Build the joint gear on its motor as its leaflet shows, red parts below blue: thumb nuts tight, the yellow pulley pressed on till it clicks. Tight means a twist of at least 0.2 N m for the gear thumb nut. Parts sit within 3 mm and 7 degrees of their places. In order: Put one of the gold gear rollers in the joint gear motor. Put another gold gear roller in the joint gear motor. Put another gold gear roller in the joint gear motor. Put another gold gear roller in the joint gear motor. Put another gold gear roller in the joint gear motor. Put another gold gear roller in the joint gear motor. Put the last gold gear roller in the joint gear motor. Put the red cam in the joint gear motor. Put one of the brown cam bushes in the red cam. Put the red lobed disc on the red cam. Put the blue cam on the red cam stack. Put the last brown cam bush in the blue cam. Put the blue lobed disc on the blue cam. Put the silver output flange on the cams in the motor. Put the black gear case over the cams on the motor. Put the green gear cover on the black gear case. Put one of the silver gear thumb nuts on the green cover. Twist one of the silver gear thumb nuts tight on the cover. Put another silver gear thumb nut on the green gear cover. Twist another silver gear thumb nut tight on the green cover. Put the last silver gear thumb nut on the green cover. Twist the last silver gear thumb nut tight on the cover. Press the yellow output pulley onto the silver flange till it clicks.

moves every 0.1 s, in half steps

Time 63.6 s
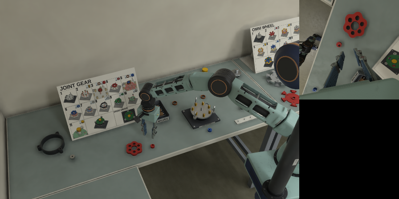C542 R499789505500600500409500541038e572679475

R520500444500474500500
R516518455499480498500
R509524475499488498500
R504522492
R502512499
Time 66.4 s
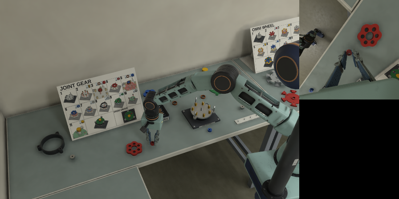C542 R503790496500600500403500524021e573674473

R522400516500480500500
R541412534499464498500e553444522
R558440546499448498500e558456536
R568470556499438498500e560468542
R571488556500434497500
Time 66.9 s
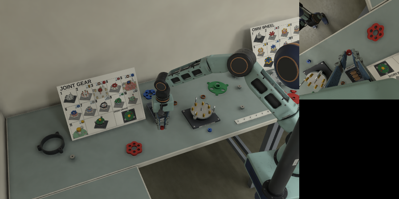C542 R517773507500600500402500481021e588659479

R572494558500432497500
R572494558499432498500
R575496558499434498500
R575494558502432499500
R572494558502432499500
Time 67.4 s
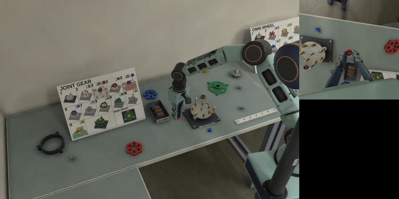C542 R537771522500600500433500426021e603655489

R572494558500432497500
R571496556499434498500
R571496556499434498500
R575494558500432497500e566506533
R574494557500432497500
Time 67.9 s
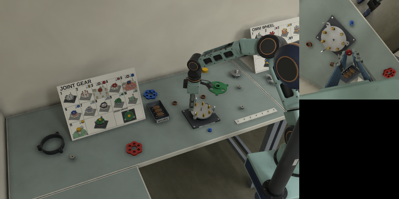C542 R557770538500600500491500400021e620655498

R570500555500436500500
R566506553500440500500
R557520544500448500500
R541536534502460499500
R522538518502478499500
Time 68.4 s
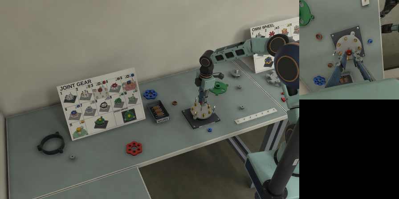C542 R572775549500600500537500407021e633660504

R509532508502492499500
R502516503
R499506498500498500500
hold
hold
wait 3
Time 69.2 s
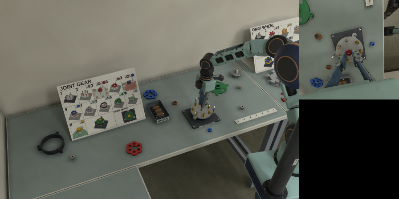C542 R572778550500600500539500408021e633662506

R499504498500502500500
R499508498500504500500
R499512498
R502512499
R502508499
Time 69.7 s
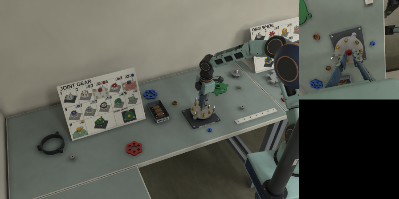C542 R572781549500600500537500407021e632663506

hold
hold
R500512500
R500524500
R500526500
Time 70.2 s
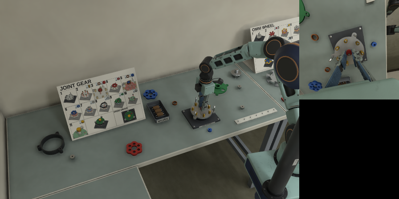C542 R572784550500600500537500407021e632664507

R500520500
R500510500
hold
hold
R500502500500500500515
R500502500500500500513
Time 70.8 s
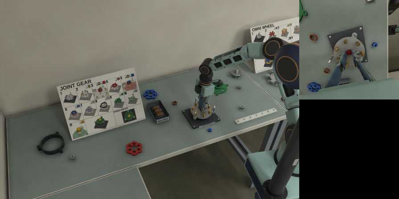C542 R572786549500600500537500407022e631666508

hold
hold
R500488500
R500470500
R500452500
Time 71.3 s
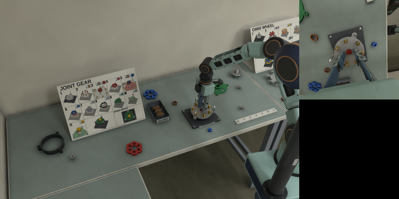C542 R572783550500600500537500407034e632664507

R500440500
R500444500
R502460499e512486493
R500478500e509496498
hold
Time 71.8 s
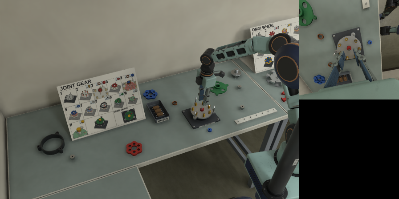C542 R572771549500600500537500407034e635659504

hold
hold
B504502500
B514508500
B528516500
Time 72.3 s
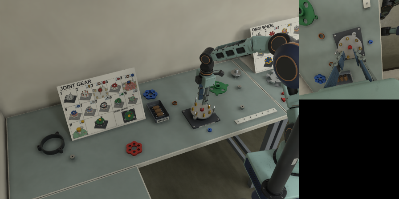C542 R571771551500600500537500407034e633659506

B539523500
B545525500
B544525500
B537521499
B524514499
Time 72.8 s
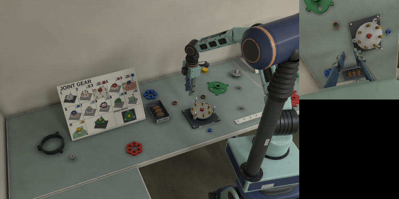C542 R554771572500600500537500407034e617659526

B510506500
hold
hold
hold
hold
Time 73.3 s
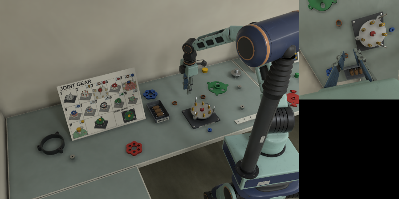C542 R553771573500600500537500407034e615659528

hold
hold
R485514504500500500512
R466530506
R447552510
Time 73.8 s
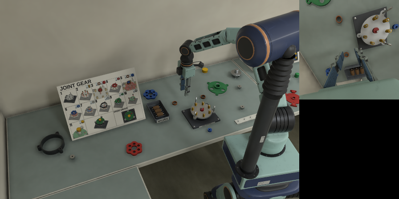C542 R548775574500600500537500407046e612662529

R437566513
R443572511
R456564509
R476544506
R491530502
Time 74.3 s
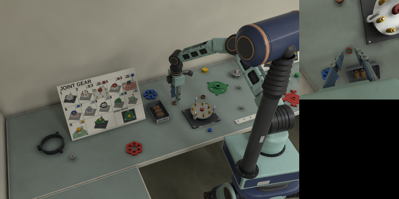C542 R537791577501600500537499407046e600677534

R497514500
hold
hold
R500500500
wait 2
R498514501
